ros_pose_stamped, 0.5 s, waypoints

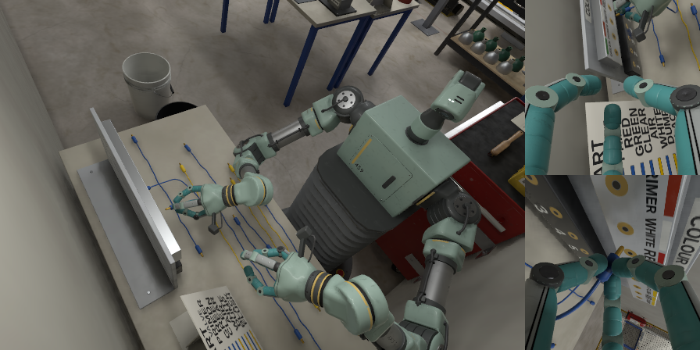R 627 -234 197, 73 -47 -49, 12 -62 78, 9, tips 0 -14 147, 7 4 144, -13 8 147. L 587 38 376, 30 -75 -59, -95 -21 -21, 25, tips 0 21 146, 18 -10 147, -18 -10 146. Base. Camera 788 140 1018, -44 -35 -83, -81 56 20
right_pose: {position: {x: 0.6272, y: -0.2343, z: 0.1970}, orientation: {x: 0.833, y: 0.226, z: 0.337, w: 0.375}}
right_gripper: {position: 0.0090}
right_thumb: {thumb_x: 0.0000, thumb_y: -0.0143, thumb_z: 0.1466}
right_index: {index_x: 0.0068, index_y: 0.0041, index_z: 0.1442}
right_middle: {middle_x: -0.0133, middle_y: 0.0076, middle_z: 0.1469}
left_pose: {position: {x: 0.5873, y: 0.0377, z: 0.3765}, orientation: {x: 0.666, y: -0.594, z: 0.405, w: 0.200}}
left_gripper: {position: 0.0254}
left_thumb: {thumb_x: 0.0000, thumb_y: 0.0208, thumb_z: 0.1463}
left_index: {index_x: 0.0181, index_y: -0.0103, index_z: 0.1466}
left_middle: {middle_x: -0.0178, middle_y: -0.0102, middle_z: 0.1462}
base: {forward: 0.0000, left: 0.0000, turn_left: 0.000}

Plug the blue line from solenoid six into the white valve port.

right_pose: {position: {x: 0.6351, y: -0.2308, z: 0.1968}, orientation: {x: 0.842, y: 0.269, z: 0.306, w: 0.353}}
right_gripper: {position: 0.0000}
right_thumb: {thumb_x: 0.0000, thumb_y: -0.0108, thumb_z: 0.1452}
right_index: {index_x: 0.0071, index_y: 0.0042, index_z: 0.1444}
right_middle: {middle_x: -0.0099, middle_y: 0.0036, middle_z: 0.1448}
left_pose: {position: {x: 0.5872, y: 0.0376, z: 0.3765}, orientation: {x: 0.666, y: -0.594, z: 0.404, w: 0.199}}
left_gripper: {position: 0.0255}
left_index: {index_x: 0.0188, index_y: -0.0109, index_z: 0.1471}
left_middle: {middle_x: -0.0183, middle_y: -0.0106, middle_z: 0.1462}
base: {forward: 0.0000, left: 0.0001, turn_left: 0.000}
